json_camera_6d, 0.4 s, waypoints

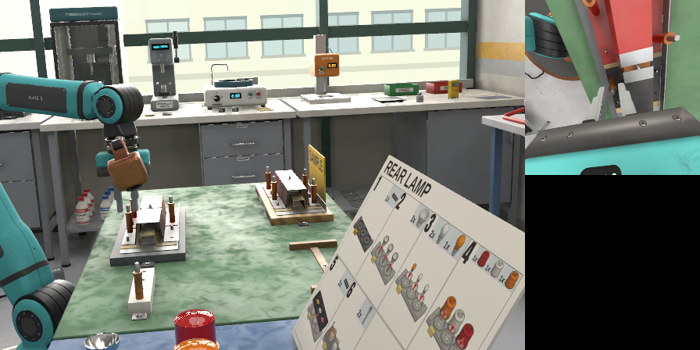R -297 68 1426, 5 98 20, 99 -7 11, 22. Camera 442, -4 -98 -21
{"arm": {"position": [-0.297, 0.068, 1.426], "rotation": [-0.117, -0.190, 0.975, 0.992, -0.068, 0.106], "gripper": 0.022}}

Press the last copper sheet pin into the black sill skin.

{"arm": {"position": [-0.294, 0.039, 1.403], "rotation": [-0.118, -0.198, 0.973, 0.992, -0.061, 0.108], "gripper": 0.026}}
